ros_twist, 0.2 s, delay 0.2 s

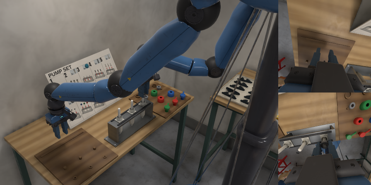R 430 -4 974, 0 0 -100, 0 -100 0, 27. L 573 394 887, 0 0 -100, 0 -100 0, 30. Base. Camera -261 859 1710, 53 -64 -55, -76 -65 2

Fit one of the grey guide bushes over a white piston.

right_twist: {linear: {x: -0.001, y: -0.005, z: -0.022}, angular: {x: 0.00, y: 0.00, z: 0.00}}
right_gripper: {position: 0.021}
left_twist: {linear: {x: 0.000, y: 0.000, z: 0.000}, angular: {x: 0.00, y: 0.00, z: 0.00}}
left_gripper: {position: 0.030}
cmd_vel: {linear: {x: 0.000, y: 0.000}, angular: {z: 0.00}}
